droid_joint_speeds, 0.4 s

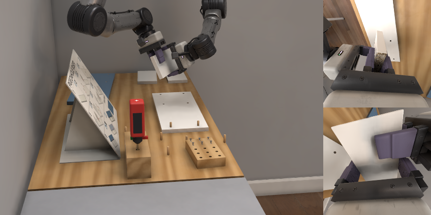R joints 1 11 -117 88 -67 -94 16, 41 43 972, 87 25 -43, 41 12 90, 93. L joints 1 36 -78 121 33 -84 4, 41 91 987, -41 -12 -90, 87 25 -43, 16. Torso joints 742. Base. Camera -1131 1452 1477, 61 -71 -36, -76 -65 -1

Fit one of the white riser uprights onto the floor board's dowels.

[0.00, 0.00, 0.00, 0.01, 0.00, 0.00, 0.00, 0.00, 0.00, 0.00, 0.00, 0.00, 0.00, 0.00, 0.00, 1.00, 0.000, 0.000, 0.000, 0.000]
